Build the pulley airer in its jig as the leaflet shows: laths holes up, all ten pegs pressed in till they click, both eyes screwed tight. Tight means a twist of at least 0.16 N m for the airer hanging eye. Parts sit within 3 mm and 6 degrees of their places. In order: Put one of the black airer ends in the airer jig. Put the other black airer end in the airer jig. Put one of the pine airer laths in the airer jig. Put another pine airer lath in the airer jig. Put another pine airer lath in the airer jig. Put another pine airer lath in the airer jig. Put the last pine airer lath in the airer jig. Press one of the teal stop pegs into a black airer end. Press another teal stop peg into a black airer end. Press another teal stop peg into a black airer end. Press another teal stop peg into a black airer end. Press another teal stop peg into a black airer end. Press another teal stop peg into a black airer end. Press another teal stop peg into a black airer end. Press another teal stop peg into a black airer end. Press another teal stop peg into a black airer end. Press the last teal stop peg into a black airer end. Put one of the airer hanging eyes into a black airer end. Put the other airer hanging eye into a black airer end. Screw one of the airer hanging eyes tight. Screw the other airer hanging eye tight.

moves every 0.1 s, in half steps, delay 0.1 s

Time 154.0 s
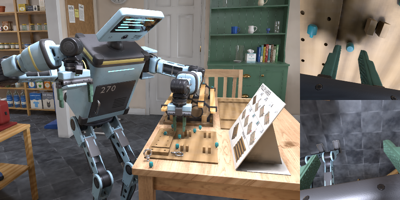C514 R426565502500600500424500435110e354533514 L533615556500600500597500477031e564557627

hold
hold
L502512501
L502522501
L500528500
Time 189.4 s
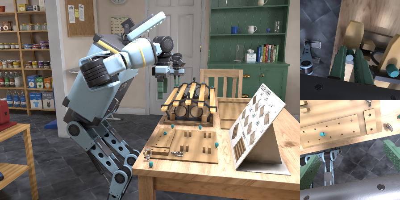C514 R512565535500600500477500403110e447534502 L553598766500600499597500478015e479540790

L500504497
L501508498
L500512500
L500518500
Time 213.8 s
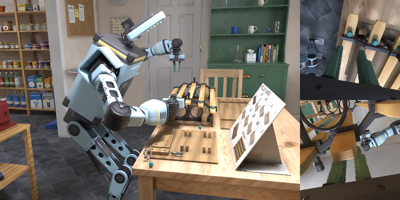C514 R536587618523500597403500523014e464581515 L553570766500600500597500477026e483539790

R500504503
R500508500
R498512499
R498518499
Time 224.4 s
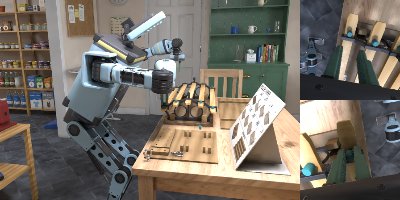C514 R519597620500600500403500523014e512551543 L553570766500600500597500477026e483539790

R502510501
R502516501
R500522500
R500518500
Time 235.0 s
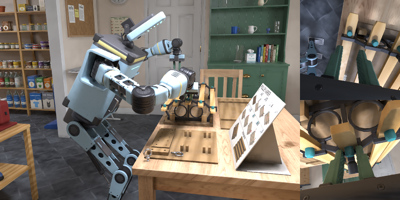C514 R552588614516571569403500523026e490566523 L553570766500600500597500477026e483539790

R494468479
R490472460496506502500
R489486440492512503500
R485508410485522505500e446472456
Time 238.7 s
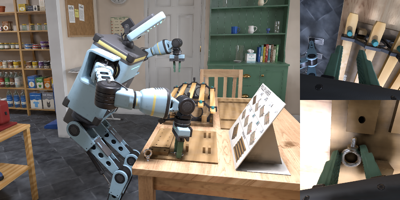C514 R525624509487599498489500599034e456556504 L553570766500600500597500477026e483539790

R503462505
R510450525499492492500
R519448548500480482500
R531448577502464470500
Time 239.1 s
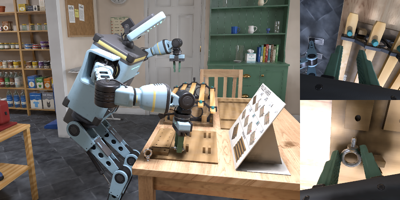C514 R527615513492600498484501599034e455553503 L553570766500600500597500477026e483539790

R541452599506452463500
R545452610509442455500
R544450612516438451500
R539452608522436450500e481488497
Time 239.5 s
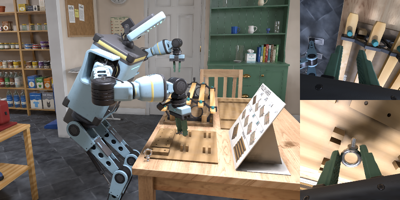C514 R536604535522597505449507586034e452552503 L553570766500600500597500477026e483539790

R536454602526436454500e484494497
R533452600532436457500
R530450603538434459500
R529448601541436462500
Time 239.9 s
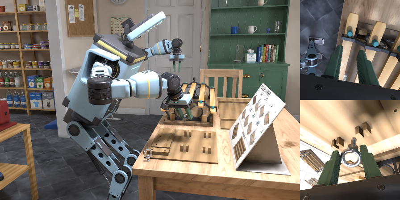C514 R543594557542581540418515555034e451552503 L553570766500600500597500477026e483539790

R526448602544436467500
R523448602548436472500
R520446602549436477500
R519442606551436481500
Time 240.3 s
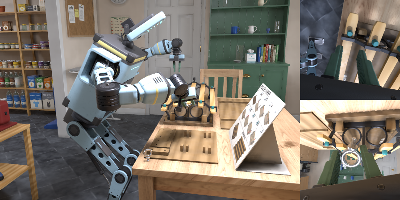C514 R548582580528551581404524517034e464563508 L553570766500600500597500477026e483539790

R518442608551438486500e616560571
R518442611549442492500e620548588
R516444607544448498500
R511464591533460502500
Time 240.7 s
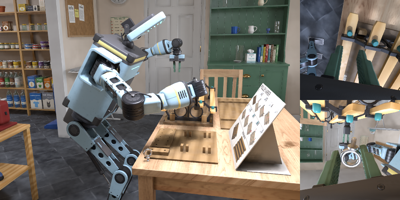C514 R552569603488515598407532484034e490574526 L553570766500600500597500477026e483539790

R507488572520476501500
R499506550510488501500
R495520530
R497518513
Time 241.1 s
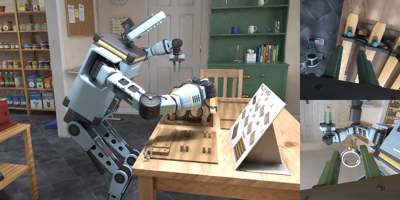C514 R553568618472502596410534473034e498578537 L553570766500600500597500477026e483539790

R499508504
hold
hold
R503506497
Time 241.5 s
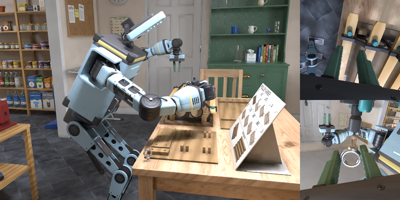C514 R553569619472502596410534473034e497578537 L553570766500600500597500477026e483539790

R504512495
R504512498
R502508501
R500506503
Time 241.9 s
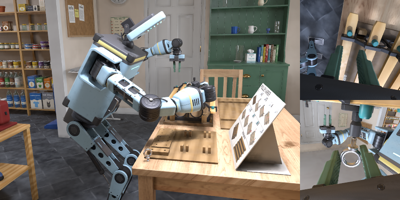C514 R553572618472502596410534473034e497579537 L553570766500600500597500477026e483539790

hold
R500506500
R501506498
R501510498
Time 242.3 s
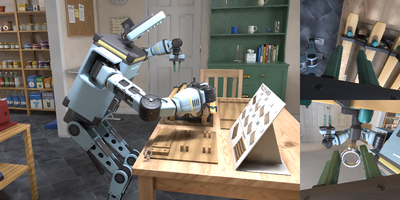C514 R553573619472502596410534473034e497580538 L553570766500600500597500477026e483539790

R501510498
hold
hold
hold
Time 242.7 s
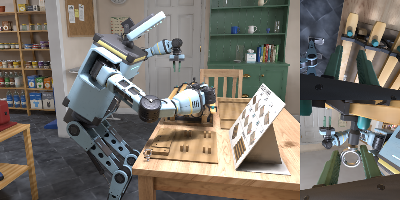C514 R553574618472502596410535473034e497580538 L553570766500600500597500477026e483539790

R501498498502500501519
hold
R500500500500500500500
hold
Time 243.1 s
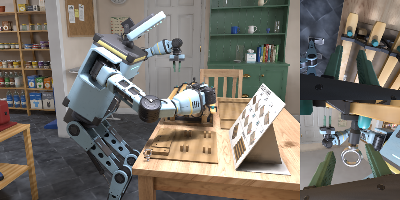C514 R554574618472502596410535473053e497580538 L553570766500600500597500477026e483539790

R500498497
R504488483
R510476464
R504466440493502499500
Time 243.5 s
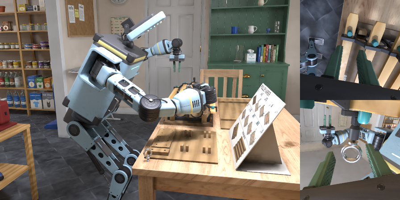C514 R555572614472502596410535473053e497579537 L553570766500600500597500477026e483539790

R490462417481504497500e480450443
R467474400461506496500
R447488390443510493500
R434498387428512491500
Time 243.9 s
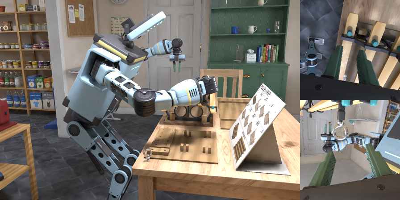C514 R548566594478529593410530469053e488566521 L553570766500600499597500477026e483539790

R428504385420512492500
R428504385417514492500
R431502385416514491500e424428456
R430500379416514491500e427436466
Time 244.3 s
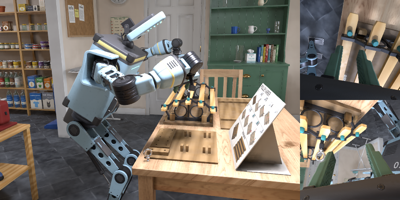C514 R534567571489574566408517465053e474553510 L553570766500600499597500477026e483539790

R430496379420512492500e430450474
R432494383430510492500
R435492391440510493500
R450494417457506497500
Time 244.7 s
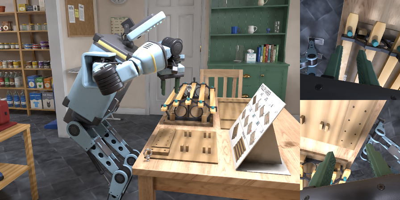C514 R517565543500599511405503470053e454541503 L553570766500600499597500477026e483539790

R466494447476502500500
R484498473489500501500
hold
R500500500
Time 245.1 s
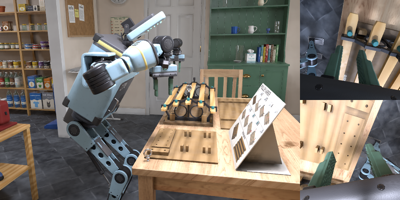C514 R512565535500600500404500471053e449540502 L553570766500600500597500477026e483539790

hold
hold
B500499494
B501497485
B503494474
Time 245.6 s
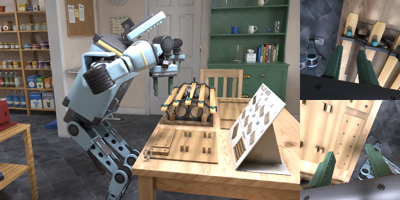C514 R511565534500600500404500472053e447540501 L554570764500600499597500476026e486539788

B504492463
B504490453
B504489445
B505487438
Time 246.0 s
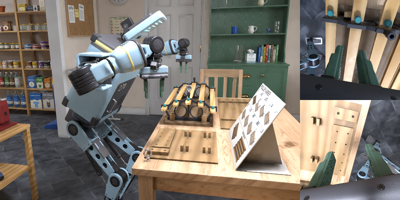C514 R497565522500600500401500484053e427540497 L568570745500600499593500464026e505539776

B505486431
B505485428
B506484424
B506484423
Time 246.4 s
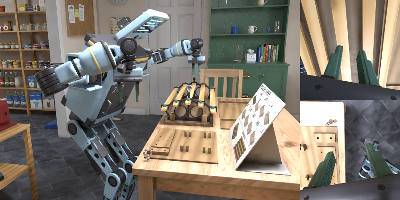C514 R468565505500600500400500505053e394540495 L585570708500600499583500445026e532539750

B506484423
B506484425
B506485428
B505486432
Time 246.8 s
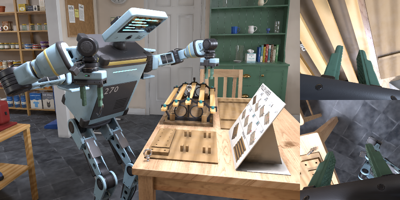C514 R439565495500600500403500525053e368540500 L595570669500600500570500429026e548539726

B505487437
B504489445
B503491454
B503493464
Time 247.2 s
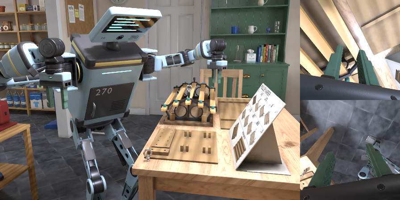C514 R406565491500600500411500545053e336540512 L595570628500600500554500416026e563539692

B503495474
B502497485
hold
hold
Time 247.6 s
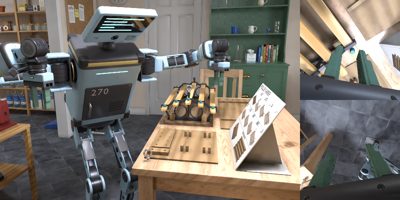C514 R396565491500600500414500551053e329540516 L594570615500600500548500412026e566539683

L500488500500500500510 B500500500
L494480495
L480492477
L466508460500502500500
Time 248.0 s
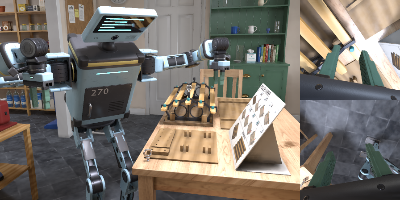C514 R396565491500600500414500551053e329540515 L593568614500600500548500412036e567539681

L446518437500504500500
L430524421500506500500
L423528412500506500500
L420530409500506500500
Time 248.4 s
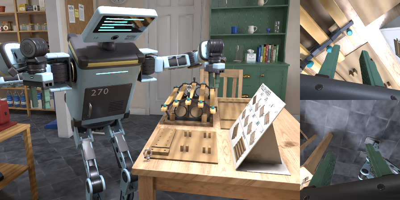C514 R396565491500600500414500551053e329540515 L580572600500600500545500411036e572540671

L420530409499508502500
L421530411499508502500e525510410
L418532408500508500500e519510398
L421530408500508500500e513514393
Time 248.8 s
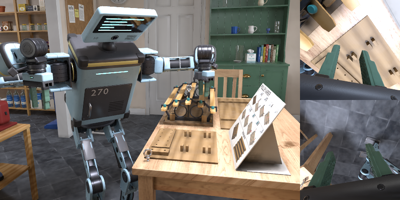C514 R396565491500600500414500551053e329540515 L563579580500600500540500408036e577543650

L420530409499510502500e505518390
L421528411499510502500e496516391
L421530411500510500500e487516386
L421532411500510500500e479518390
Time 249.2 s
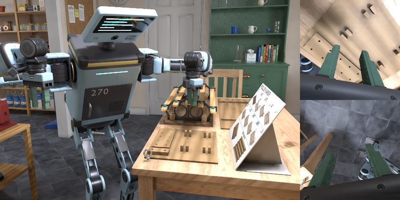C514 R396564491500600500414500551053e329540515 L545585560500600500533500406036e576547625

L420530409499508502500e468520388
L420528409499508502500e459516391
L420530412498510499500e453514396
L420530412498510499500e446514403
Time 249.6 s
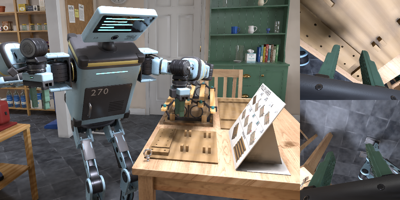C514 R396565491500600500414500551053e329540515 L527592540499600500527501404036e568550600

L421528411500508500500e436512405
L422528409499506502500e430510410
L420530409497506500500e421508414
L421530411498506499500
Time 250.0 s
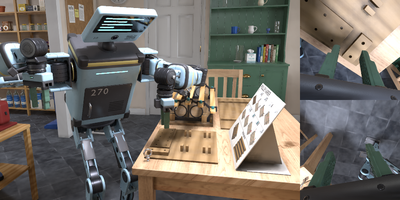C514 R396565491500600500414500551053e329540515 L509599520499600501521501402036e552553580

L430532419497506500500
L444538433497504500500
L467540458
L487538481
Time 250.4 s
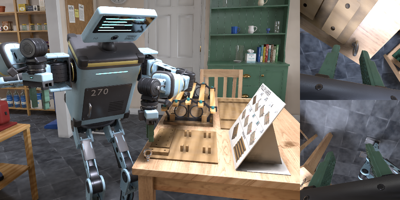C514 R396565491500600500414500551053e329540515 L495605505500600500518500402036e538555569

L500524494
L501508498
hold
hold
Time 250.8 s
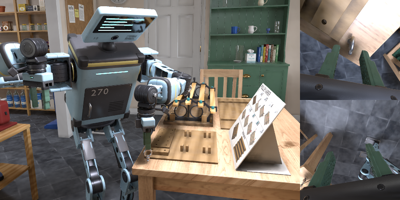C514 R396565491500600500414500551053e329540515 L494611503500600500517500402036e535557568

L501520498
L503542497
L504550498
L503542500
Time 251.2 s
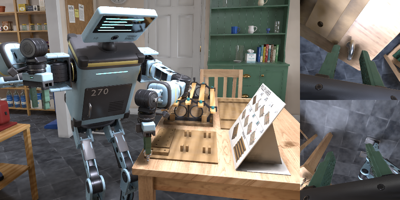C514 R396565491500600500414500551053e329540515 L494618502500600500517500402036e534561568

L503526500
hold
L500500500
L500500500500500500464
L500500500
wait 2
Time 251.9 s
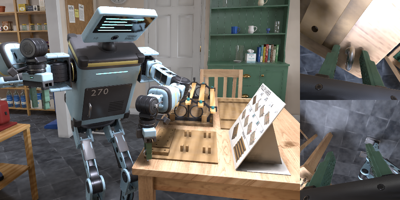C514 R396565491500600500414500551053e329540515 L494621502500600500517500402036e534563569

hold
hold
hold
hold
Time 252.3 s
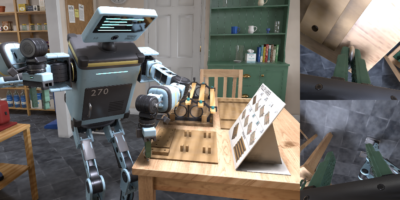C514 R396565491500600500414500551053e329540515 L494621502500600499517500402008e534563569

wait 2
L500482500e503484497
L500456500
L500426500
L502408501
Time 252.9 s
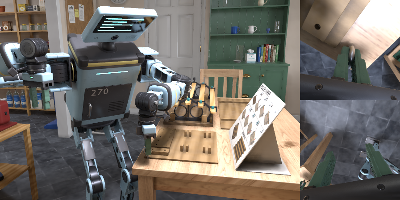C514 R396565491500600500414500551053e329540515 L494614502500600500517500402008e535558568

L502396501
L500400500
L498420499e498454496
L498444499e495462493
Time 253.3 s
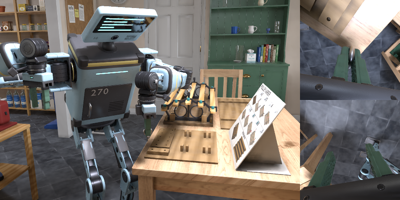C514 R396565491500600500414500551053e329540516 L494593502500600499517499402008e536547567

L500472500
hold
hold
hold
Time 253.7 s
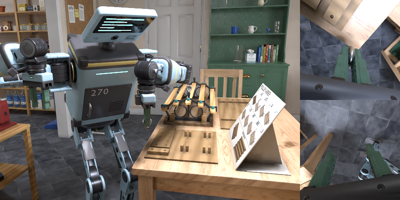C514 R396565491500600500414500551053e329540515 L494587502500600500517500402008e535545567

B500500502
B501500508
B503501518
B505502528
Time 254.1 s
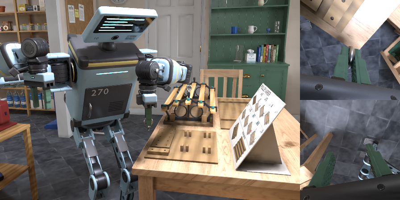C514 R400565490500600500413500549053e333540512 L498587504500600500520500402008e537545569

B507503536
B508503544
B509503552
B510504560
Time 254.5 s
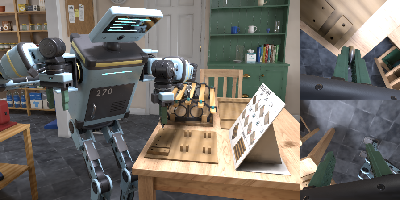C514 R417565485500600500408500539053e345540503 L513587510500600500531500405008e544545577

B511504565
B512505571
B513505575
B513505577
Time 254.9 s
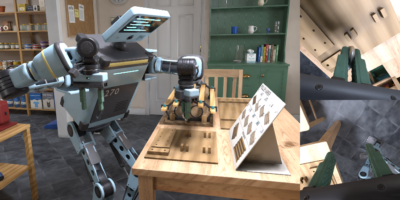C514 R455565483500600500401500517053e384540481 L543587529500600499552500415008e558545604

B513505579
B514506580
B514506581
B513505579
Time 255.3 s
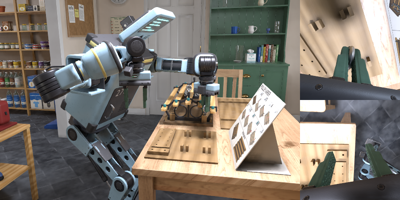C514 R494565489500600500400500492053e426540470 L568587555500600499571500430008e564545632

B513505576
B512505571
B511505568
B511504562
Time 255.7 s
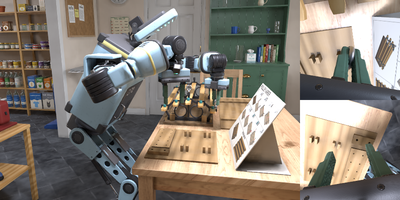C514 R528565503500600500405500470053e465540470 L585588584500600499585500447008e564545658

B510503555
B508503547
L498498499 B506503540
B505502532
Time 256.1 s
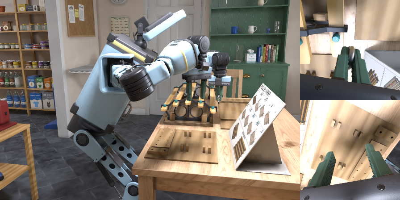C514 R548565517500600500410500456053e491540474 L592587605500600499592500461008e561545675

B504501523
B503500513
hold
hold
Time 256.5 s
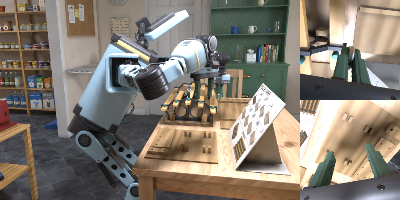C514 R554565521500600500412500452053e499540476 L594587612500600499594500465008e559545680

hold
hold
hold
L502482501
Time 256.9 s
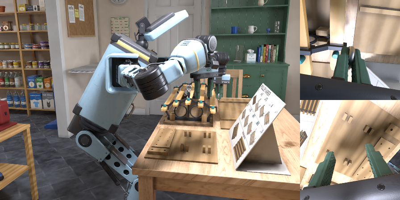C514 R554565521500600500412500452053e499540476 L594587612500600500594500465008e559545680

L499466507500498500500
L497462531500488500500
L495466561500476500500e498484557
L494472593500458500500e491472593
